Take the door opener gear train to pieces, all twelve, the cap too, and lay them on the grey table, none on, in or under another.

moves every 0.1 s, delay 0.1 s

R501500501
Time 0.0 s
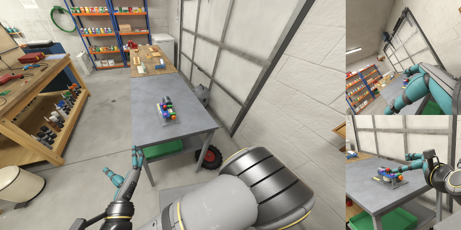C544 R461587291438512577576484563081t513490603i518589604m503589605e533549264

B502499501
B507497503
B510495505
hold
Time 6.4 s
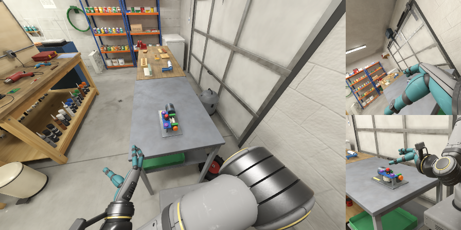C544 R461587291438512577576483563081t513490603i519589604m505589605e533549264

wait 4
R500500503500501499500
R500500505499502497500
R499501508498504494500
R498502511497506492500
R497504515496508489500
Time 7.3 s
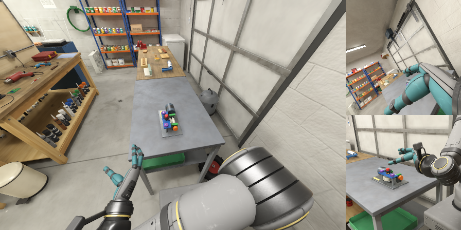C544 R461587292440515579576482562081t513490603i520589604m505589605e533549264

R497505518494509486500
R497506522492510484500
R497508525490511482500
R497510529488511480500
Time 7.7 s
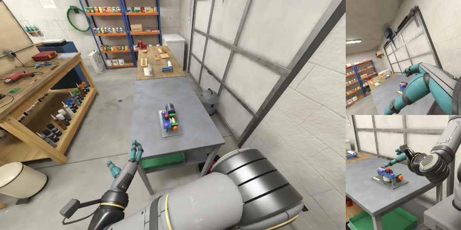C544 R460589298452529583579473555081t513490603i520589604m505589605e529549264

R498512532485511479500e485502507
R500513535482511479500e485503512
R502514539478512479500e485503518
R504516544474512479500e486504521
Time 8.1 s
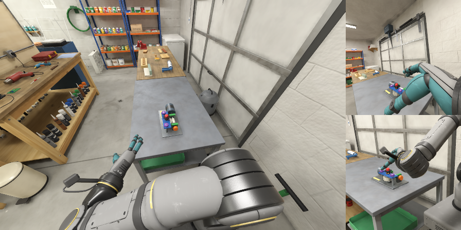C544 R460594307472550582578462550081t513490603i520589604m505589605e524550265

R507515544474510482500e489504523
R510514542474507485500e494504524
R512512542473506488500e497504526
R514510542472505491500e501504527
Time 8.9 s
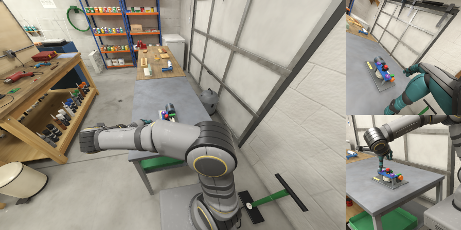C544 R467604335508593535575471560081t513490603i520589604m505589605e521553282

R520497531481500503500e514504519
R520496527484499504500e514503516
R518495523488499504500e513503513
R516495519491499504500e512502510
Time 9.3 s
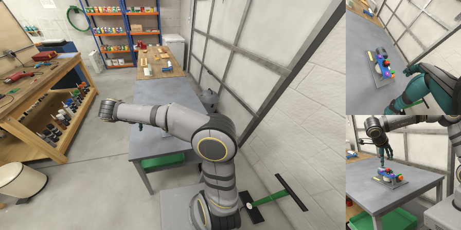C544 R474604345505599511575489565081t513490603i520589604m505589605e525554289

R512495515493500504500
R509497510495500503500
hold
hold
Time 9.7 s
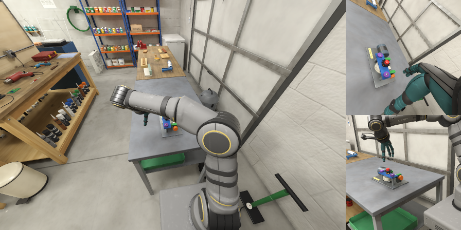C544 R478602350500600501575500566081t513490603i520589604m505589605e529555292

hold
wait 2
R502499501
hold
hold
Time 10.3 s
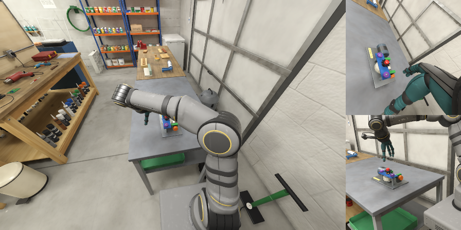C544 R479602351500600500575500566081t513490603i520589604m505589605e529555292

hold
R502502504503500501500t500503501i500494501m500497500
R504504508506500503500t500508501i500488501m500491500
R507507514511500506500t500511501i500486501m500488500
R509510520515500508500t500512500i500488500m500488500
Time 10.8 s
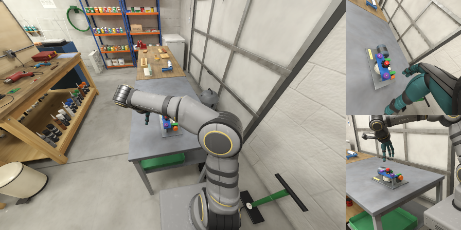C544 R479603352499600503575499566079t513493604i520582605m505586605e530554291

R511514528519500509500t500511500i500489500m500488500
R513518535519500509500t500511500i500490500m500488500
R515522544t500511500i500496500m500489500
R516524551504499502500t500505500i500496500m500495500
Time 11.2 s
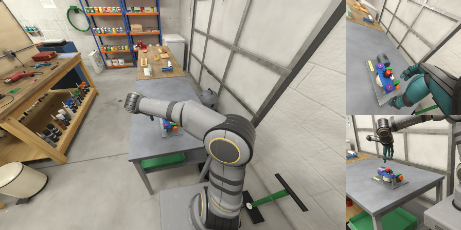C544 R482607361489597523576493565049t513507605i520568606m505570605e532552286

R515523552493499497500t500504500m500497500
R513521547486500493500t500501500
R510517538483500491500t500510499i500494499m500494499
R508514530483500491500t500501500i500499500m500499500
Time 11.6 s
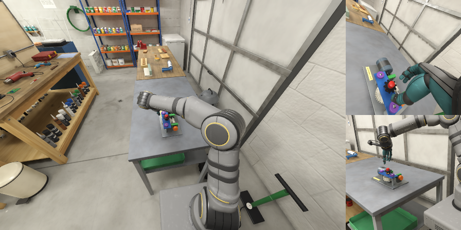C544 R487615378490598519575495566038t513513605i520564606m505564605e533558299

R506510521487500493500t500501500i500501500
R504506513491500496500t500497500
R502503507495500498500
Rt500499500
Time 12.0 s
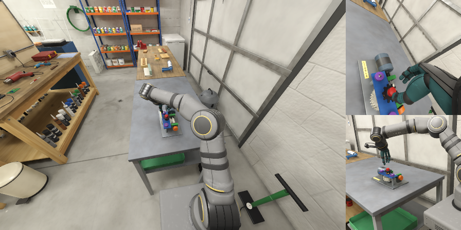C544 R490619386499600502575499566034t513516604i520563605m505563605e529568311

hold
hold
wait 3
R503508498
R505516496
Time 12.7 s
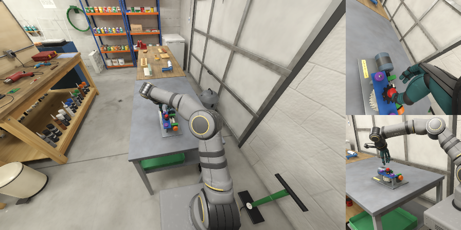C544 R490620387500600500575500566036t513515604i520564605m505563605e528569312

R505522495
R504522497
R502519499
R501516500
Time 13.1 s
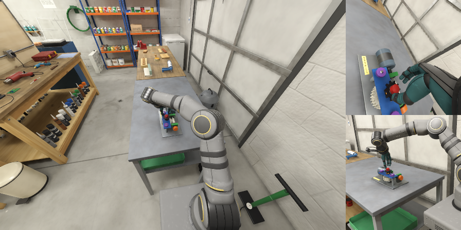C544 R491627385500600500575500566036t513515604i520564605m505563605e530569312

R501510500
hold
hold
hold
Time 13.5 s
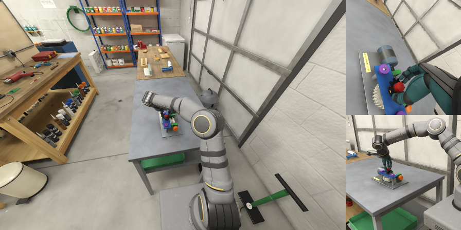C544 R491631385500600500575500566036t513515604i520564605m505563605e530570313

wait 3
Rt500506500i500494500m500494500
Rt500511500i500489500m500489500
Rt500512500i500488500m500488500
Rt500504499i500498499m500498499
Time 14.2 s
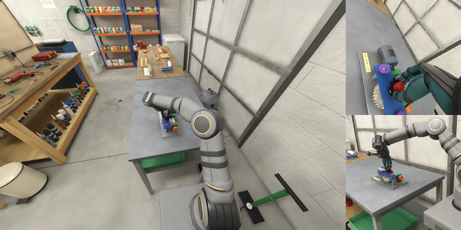C544 R491631385500600500575500566022t513522605i520556606m505556606e530570313

Rt501509497i499496498m500497498
Rt502518493i499493497m500493496
Rt502522492i499490497m499490496
Rt502520493i499490497
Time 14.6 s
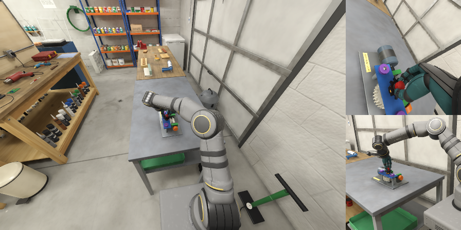C544 R491631385500600500575500566015t513526603i520554605m505554605e530570313

Rt502520493i498489497m499489496
hold
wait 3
R501498500
R501495500
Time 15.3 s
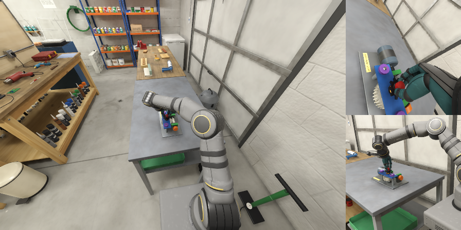C544 R491631385500600500575500566014t513526604i520553605m504553605e530570313

R501491500
R501488500
R500486500t501521492i499489496
R500482500
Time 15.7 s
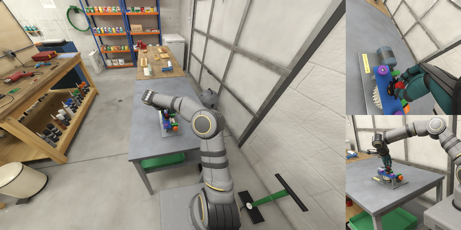C544 R491628385500600500575500566014t513526604i520553605m504553605e530569312

R501478500
R501482500
R501490500
hold
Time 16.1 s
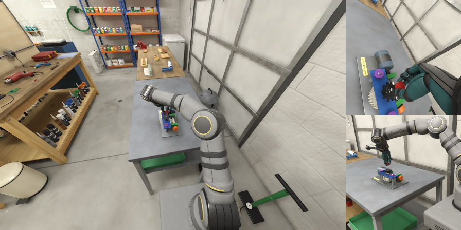C544 R491622385500600500575500566013t513526604i521552605m504553605e530568311

hold
hold
R495501493
R488502486
R478507475
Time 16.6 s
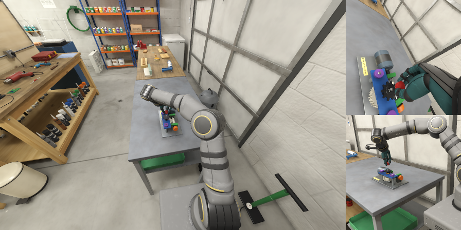C544 R490622384500600500575500566013t513526604i521552605m504553605e529568311

R472513468
R469523464
R470531465
R471537467
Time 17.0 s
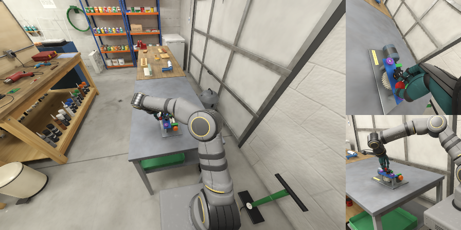C544 R480627373500600500575500566013t512526604i521552605m504553605e527566309

R472540468
R473541469
R475540471
R482537479e486516509
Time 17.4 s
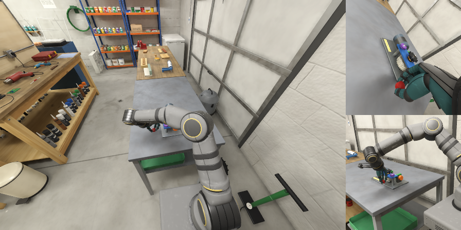C544 R469643360500600500575500566013t512526604i521552605m504553605e519570311

R490532487
R496525495
R499517498
R501509500
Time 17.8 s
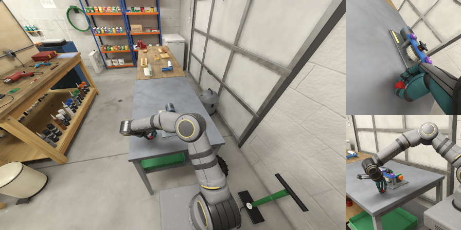C544 R466652357500600500575500566013t512526604i521552605m504553605e517574313

R501504500
hold
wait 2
R501500501t500511497i498495499m501495498
Rt499500500i500499500m500499500
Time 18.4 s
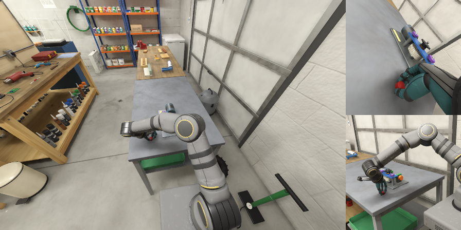C544 R466654357500600500575500566013t512527604i521552605m504553605e516575314

Rt500499500i500501500m500501500
R501500500t501499500i500501500m499501500
Rt501499500i500502500m500502500
R501499500t501498500i500503500m500503500
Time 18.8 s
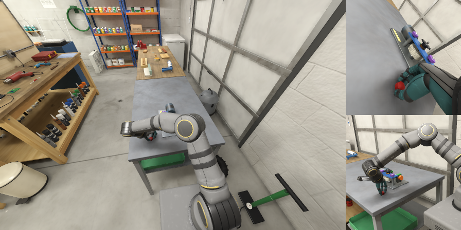C544 R466654357500600500575500566017t512524604i521554605m504554605e516575314

R501491500501500500500t500491500i500510500m500510500
R501481501502500501500t500484500i500516500m501515500
R504471502507500504500t500482500i499517500m501516500
R507465504512500508500t500488500i499511500
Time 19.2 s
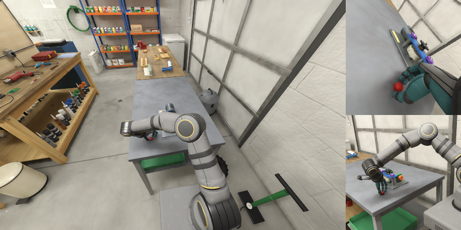C544 R466651357500600501575500566034t512516604i521563605m504564605e517574313

R511461507517500510500
R514457511518500511500
R519455517516500509500
R524453523512500507500
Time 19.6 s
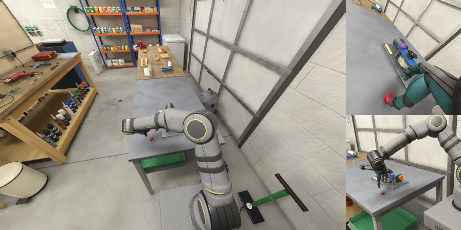C544 R469638360489598518575496566057t512505604i520574605m505574605e523564305

R530460532505500503500
R534470539498500499500
R536483543490500494500
R535492543485500491500
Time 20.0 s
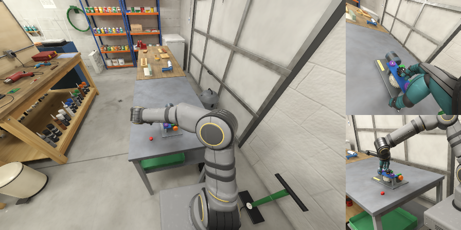C544 R478624370484595527575495566057t512504604i520574605m505574605e530558298

R530500537483500490500
R524505530484500490500
R515510519488500492500
R508511510491500494500
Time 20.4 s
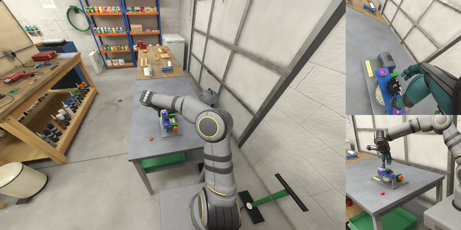C544 R489623383495600508575499566057t512504604i520574605m505574605e531564308

R503508503
hold
hold
hold
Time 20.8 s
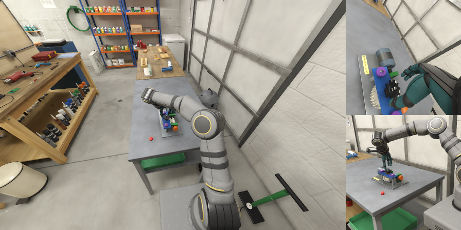C544 R491626385500600500575500566057t512504604i520574605m505574605e530568312

hold
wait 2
R500507500
R500515500
R500520500
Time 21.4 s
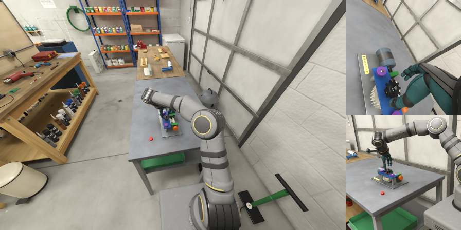C544 R491628385500600500575500566057t512504604i520574605m505574605e530569312

R501517500
R501511500
hold
hold
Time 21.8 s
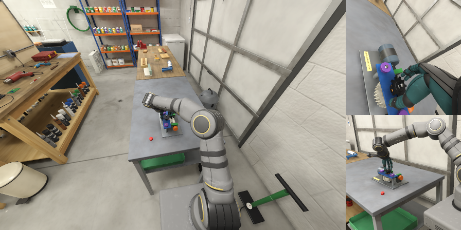C544 R491633385500600500575500566057t512504604i520574605m505574605e530570313

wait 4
Rt500506500i500494500m501494500
Ri500489500m501490500
Rt500506500i500495500m500495500
Rt500505500i500495500m500495500
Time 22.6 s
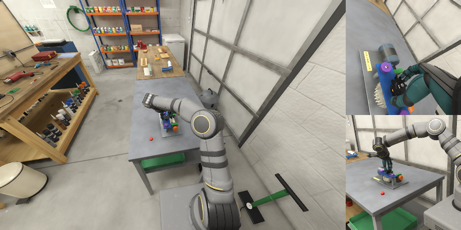C544 R491633385500600500575500566045t512509604i520567605m505567605e530570313

Rt500501500i500499500m500499500
Rt501505500i500497500m500497500
Rt501509499i500495499m500496499
Rt501511499i500494499m500495499
hold
R500498500t501512499i499493500m500494499
R500496500
R500493500
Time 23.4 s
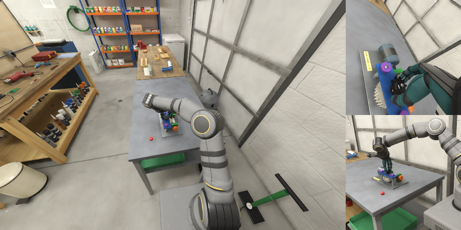C544 R491633385500600500575500566042t513511604i520566605m506565605e530570313

R501490500
R501487500
R501484500
R501481500
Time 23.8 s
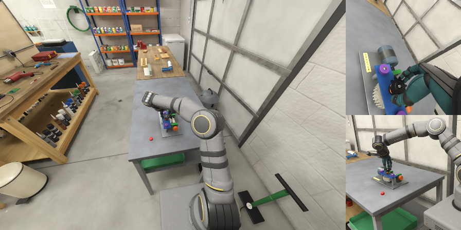C544 R491630385500600500575500566042t513511605i520566606m506565605e530569312

R500483500
hold
hold
R501499501
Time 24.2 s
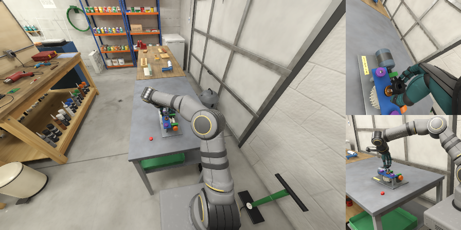C544 R491624385500600500575500566042t513511605i520566606m506565605e529568311

hold
hold
R512500501500502500500
R525500502500504500500
R543502503500508500500
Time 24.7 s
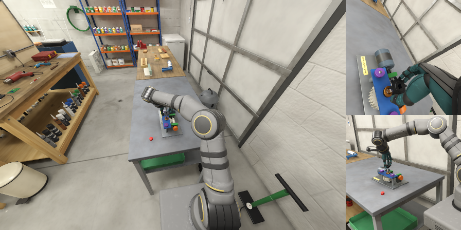C544 R493624385500600500576500565042t513511605i520566606m506565605e530568311

R554505504500511500500
R562510505500514500500
R564514505500515500500
R564520505499515500500
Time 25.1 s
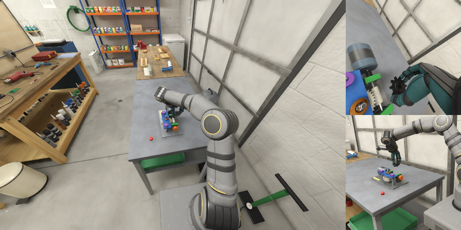C544 R514628387500600501585500553042t513511605i520566606m506565605e538565308

R563524505499516500500e522504503
R562526506500516500500e521507506
R561527505500516499500e520509507
R561528505500515499500
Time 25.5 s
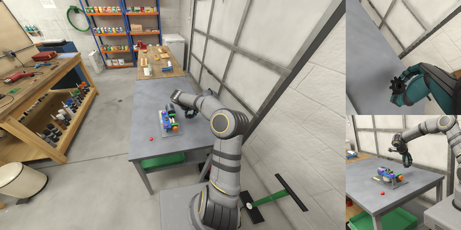C544 R533636389500600500593500537042t513511605i520566606m506565605e544566309

R559529504500513500500
R547530504500511500500
R532530502500508500500
R517526501
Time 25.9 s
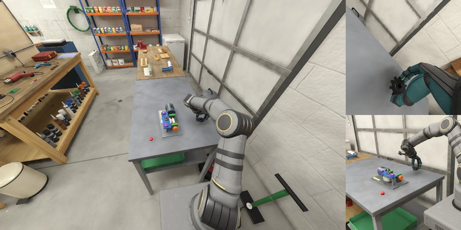C544 R552646390500600500597500523042t513511605i520566606m506565605e550570312

R507520501
R502512500
hold
hold
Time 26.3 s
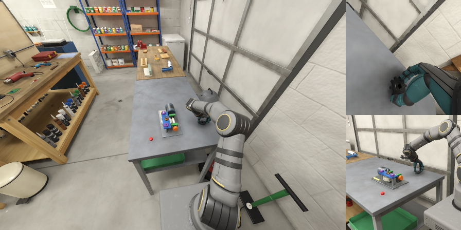C544 R555653390500600500598500520042t513511605i520566606m506565605e552574314

hold
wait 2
R500500500t500506499i500497499m500497499
Rt500499500i500499500m500499500
Ri500501500m500501500
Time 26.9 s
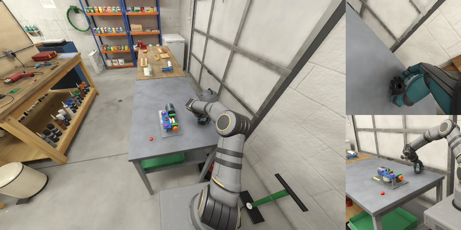C544 R555653390500600500598500520042t513510604i520566606m506565605e552574314

Rt500499500i500502500m500502500
R500500500t500499500i500503500m500503500
R500498500t500498500i500503500m500503500
R499489500501500500500t500494500i500507500m500507500
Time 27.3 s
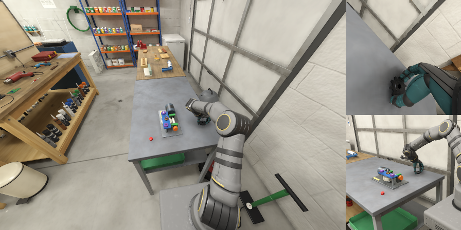C544 R555653390500600500598500520047t512508604i520568606m506567605e552574314

R496478500503499501500t500496500
R483468498509497502500
R469464496514494504500
R455464495518492504500
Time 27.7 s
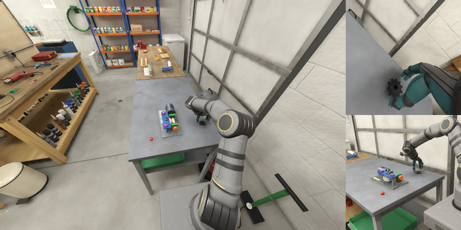C544 R552646390499600506597500522057t512504604i520574606m506574605e551570311

R448465494518491504500
R443467495516490504500
R442467495514489503500
R442467496510489502500
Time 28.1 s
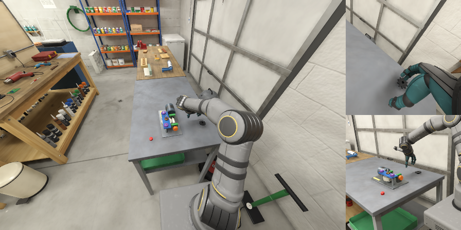C544 R533633389492596526594499533057t512504604i520574606m506574605e546560301

R442467496506489501500
R442468497501489500500
R442470498497488499500
R439477498492488499500
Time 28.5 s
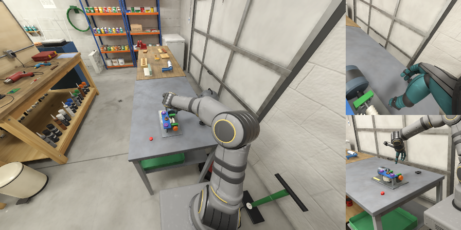C544 R512622388487594532589497545057t512504604i520574606m506574605e540557297

R437485499488488499500
R437498499485488499500
R439509500482488498500
R444518500481489498500
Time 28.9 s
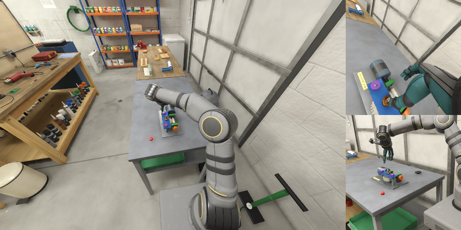C544 R490617387486598515581503558057t512504604i520574606m506574605e534562305

R450522500481491499500
R462520500485493499500
R473515500489495500500
R486508501494497500500
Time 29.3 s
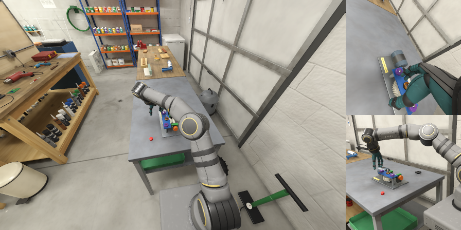C544 R473624386487599492575515565057t512504604i520574606m506574605e520576316

hold
hold
R501499500
hold
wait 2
